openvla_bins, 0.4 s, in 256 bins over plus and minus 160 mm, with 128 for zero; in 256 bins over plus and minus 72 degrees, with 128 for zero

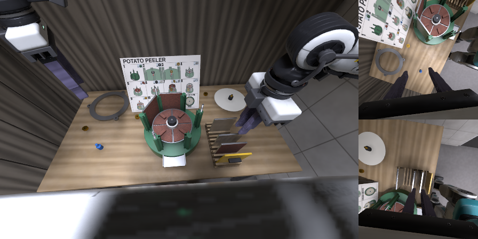R 208 26 398, 0 55 83, 7 83 -55, 18. L -312 -102 375, 0 56 83, 56 69 -46, 70. Base. Head -3 56. Camera 598, 0 -56 -83

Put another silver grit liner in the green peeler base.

136 164 166 128 128 128 36 128 128 128 128 128 128 139 128 128 128 128 128
